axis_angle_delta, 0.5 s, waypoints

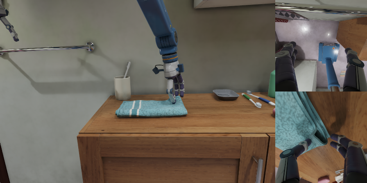R 624 -523 41, 6 -16 -99, 91 -40 12, 50, tips 0 -34 145, 12 33 146, -12 33 146. L 659 225 307, 0 0 -100, 0 -100 0, 126, tips 0 75 145, 12 -74 147, -12 -74 147. Camera -153 -452 267, 96 11 -25, 10 -99 -5

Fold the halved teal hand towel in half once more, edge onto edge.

right position: -1.7 0.7 6.4; rotation: -0.08 -0.28 0.96 8.1; gripper: 4.9; thumb: 0.0 0.1 0.0; index: 0.0 0.0 0.0; middle: 0.0 0.0 0.0
left position: 0.0 0.0 0.0; rotation: 0.02 1.00 -0.06 0.1
